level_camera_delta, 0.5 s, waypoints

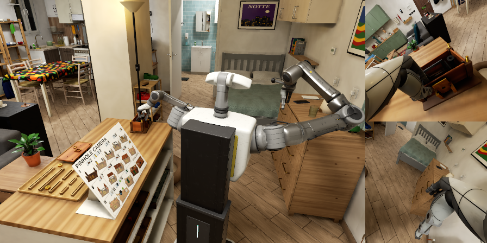R 606 482 1287, 0 100 0, 44 0 90, 104, tips 9 -10 133, 25 112 135, 7 113 135, -11 113 131. L -294 717 1572, -3 100 4, 100 3 -8, 4, tips 16 -36 133, 18 -65 135, 7 -47 72, -11 -44 65. Base. Camera 808, 0 42 91, 100 0 0

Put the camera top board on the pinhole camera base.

R500500500500500500500 L500438500500500500501t500500501i499499500m500500508r500500506 B500500500
